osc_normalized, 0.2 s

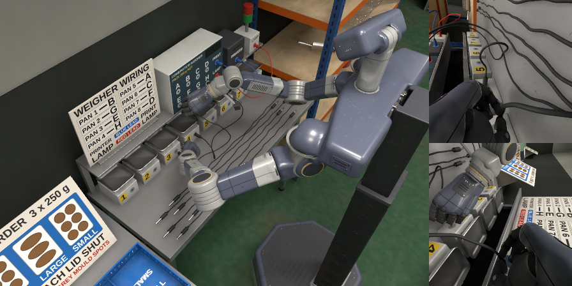R 632 110 222, 71 0 -71, -1 100 0, 0, tips 18 37 106, 19 56 108, 6 44 72, -10 40 64, -21 39 58. L 602 190 33, 70 0 -71, 0 100 0, 0, tips 18 -36 105, 19 -55 107, 6 -44 73, -10 -40 65, -21 -39 58. Base. Camera -145 917 1236, 42 -53 -74, -79 -62 -1

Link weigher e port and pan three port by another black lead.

[0.018, 0.000, 0.001, 0.000, 0.000, 0.000, 1.00, 0.000, -0.003, 0.007, 0.000, 0.000, 0.000, 0.000, 0.003, -0.007, 0.000, 0.000, -0.009, -0.003, 0.000, -0.012, 0.017, 0.002, 0.002, 0.000, 0.000, 0.000, 1.00, 0.003, -0.021, -0.009, 0.004, 0.017, -0.011, 0.000, 0.000, -0.009, 0.000, 0.000, -0.008, 0.000, -0.002, -0.007, 0.000, 0.000, 0.000]
